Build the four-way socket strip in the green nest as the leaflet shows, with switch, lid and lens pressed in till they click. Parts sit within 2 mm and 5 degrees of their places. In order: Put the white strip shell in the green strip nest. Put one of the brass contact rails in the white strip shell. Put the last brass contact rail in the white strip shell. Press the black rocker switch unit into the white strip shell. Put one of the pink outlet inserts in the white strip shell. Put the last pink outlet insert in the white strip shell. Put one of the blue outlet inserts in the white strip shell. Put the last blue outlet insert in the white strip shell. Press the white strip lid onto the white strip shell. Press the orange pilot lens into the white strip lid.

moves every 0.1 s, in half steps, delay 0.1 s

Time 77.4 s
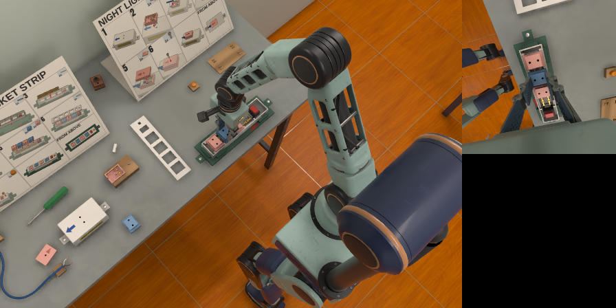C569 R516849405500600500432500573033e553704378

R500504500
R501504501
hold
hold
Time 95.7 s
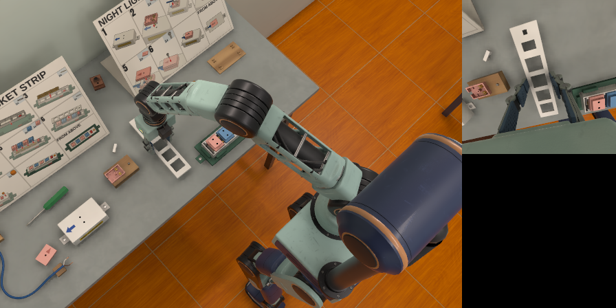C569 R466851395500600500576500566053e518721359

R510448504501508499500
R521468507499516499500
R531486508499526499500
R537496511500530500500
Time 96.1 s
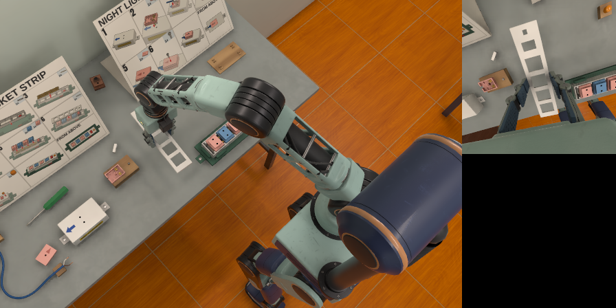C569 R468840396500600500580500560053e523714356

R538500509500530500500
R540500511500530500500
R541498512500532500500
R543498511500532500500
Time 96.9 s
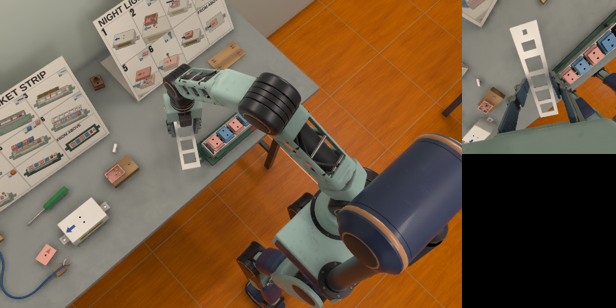C569 R485840401501600500598499518053e529708355

R541500512500530500500
R538500509500530500500
R540500511501530499500
R543500511501530499500
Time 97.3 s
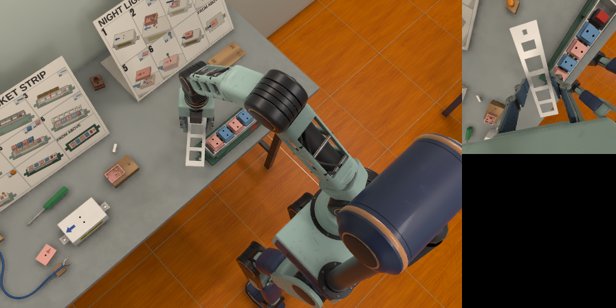C569 R494840403500600500600500494053e532706356

R541502509500532500500
R543504511500532500500
R543502511500530500500
R543500511500530500500
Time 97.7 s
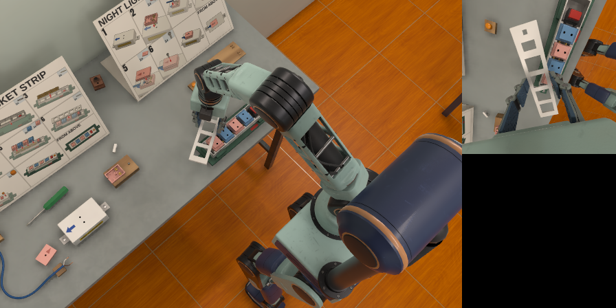C569 R503840406500600500596500471053e534704356

R541498512499530499500
R540498514499532499500e501498499
R538500512501532499500
R538502512501530499500
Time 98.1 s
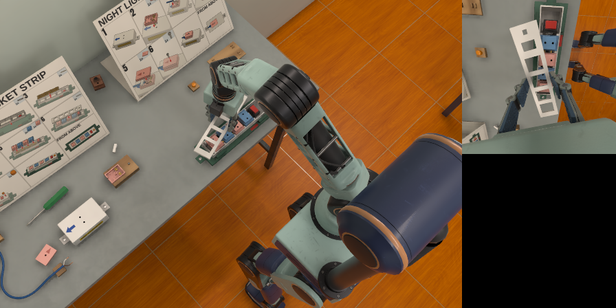C569 R512840409500600499586500449053e536703357

R538502512500530500500
R537502511500528500500
R528504508500522500500
R517516505500512500500
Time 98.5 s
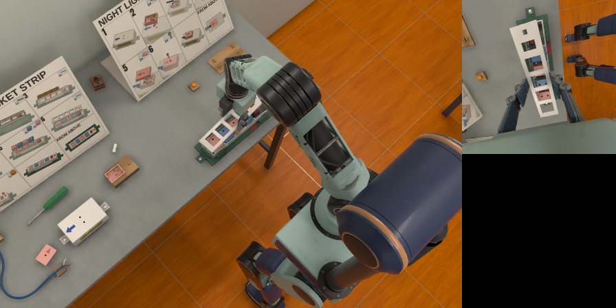C569 R521841411500600500573500431053e537703357

R506528503
R500528500
R499518501501500499500
R500514500
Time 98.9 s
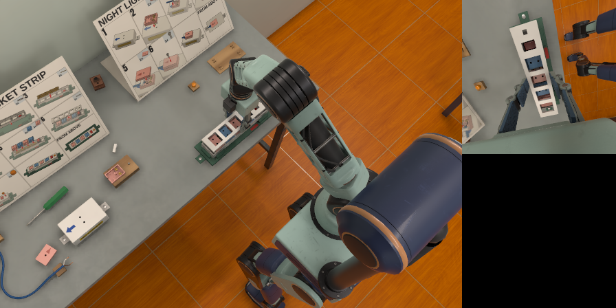C569 R523845412500600500569500427053e535705361

R500512500
R501510499
R500508500
hold
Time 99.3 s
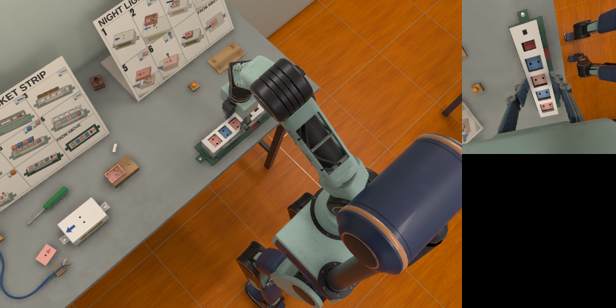C569 R523848412501600500569500427053e534706362

R500502500
hold
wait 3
R500500500499502501500
R500502500
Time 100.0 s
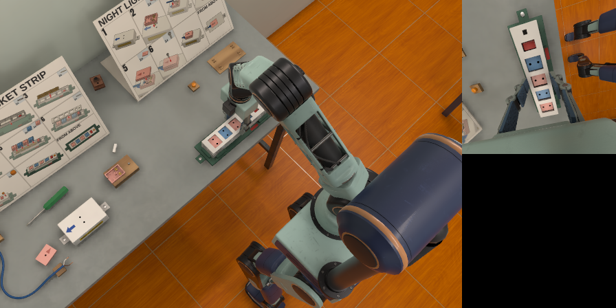C569 R523849412501600500569500427053e534707362

R500504500
R501504499
hold
R501504499499500501500
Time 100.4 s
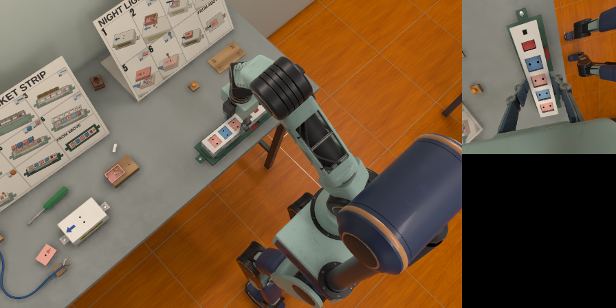C569 R523849412500600500568500427053e534707363

hold
hold
R500502500
R500500500
hold
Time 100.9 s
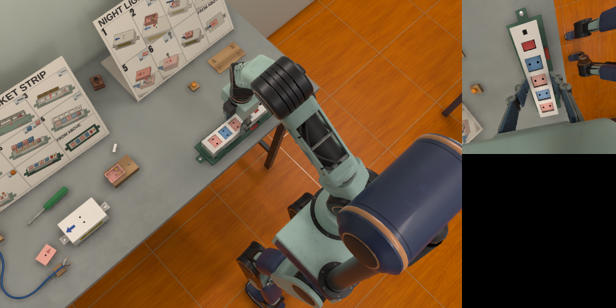C569 R523849412500600500568500427053e534707363

R500502500500498500500
hold
hold
hold
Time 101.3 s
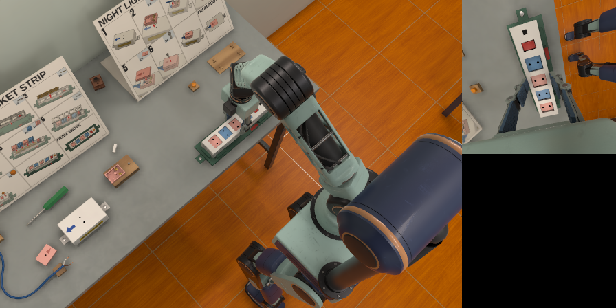C569 R523849412500600500569500427053e534707363

hold
hold
R500500500
R500498500
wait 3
R499500501
hold
hold
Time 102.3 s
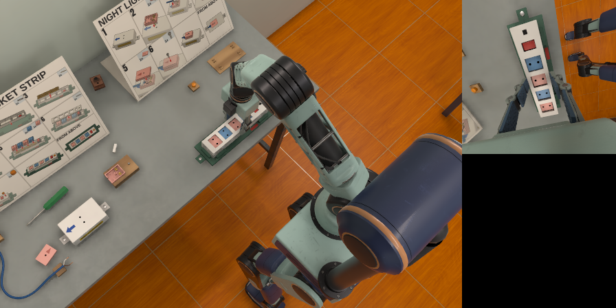C569 R523849412499600499569500427053e535707363

hold
R500500500500502500500
R503500500
R503502500
R500504500
hold
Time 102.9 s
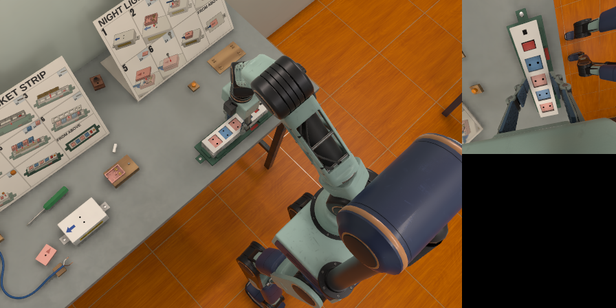C569 R523849412499600499568500427053e535707363

hold
R499500499
R499498499
R500498500501500499500
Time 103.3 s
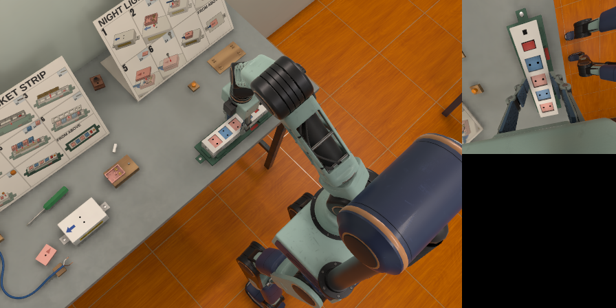C569 R523849412500600500568500427053e534707363

R501498501503500497500
R500502500
R500504500501500499500
hold
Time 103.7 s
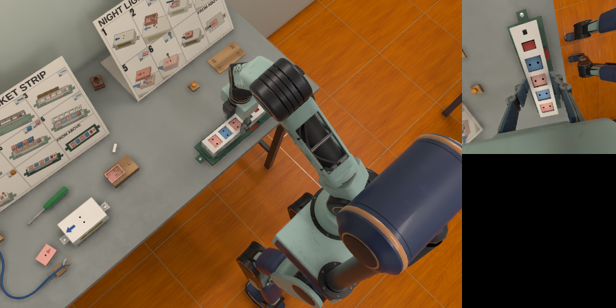C569 R523849412501600501568500427053e534707362

hold
R499502499
hold
hold
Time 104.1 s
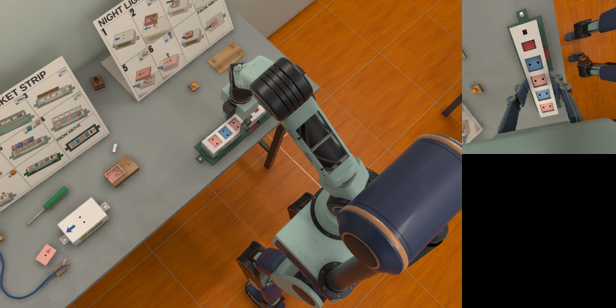C569 R523849412501600501568500427053e534707362

hold
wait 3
R499504501
hold
hold
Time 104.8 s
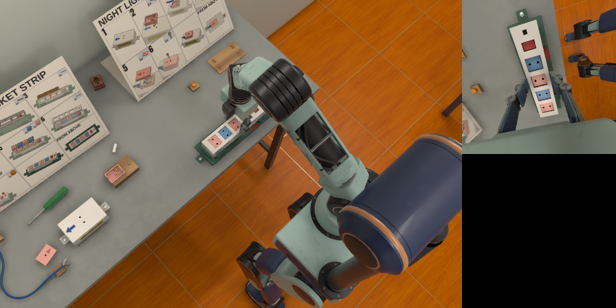C569 R523849412501600501568500427053e533707362

R500504500501498499500
R501502501
hold
R501504501
hold
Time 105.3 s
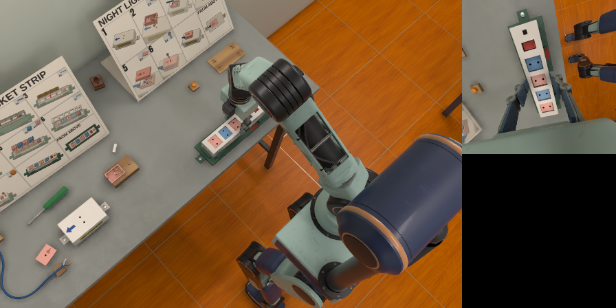C569 R523849412501600501569500427053e533707362

hold
R501506501
hold
R499504501
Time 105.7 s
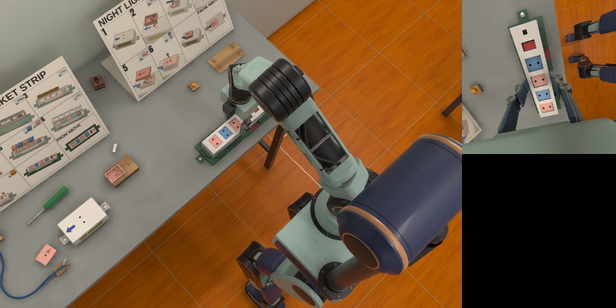C569 R523850412501600501569500427053e533707362

hold
hold
hold
hold
R500500500499500501500
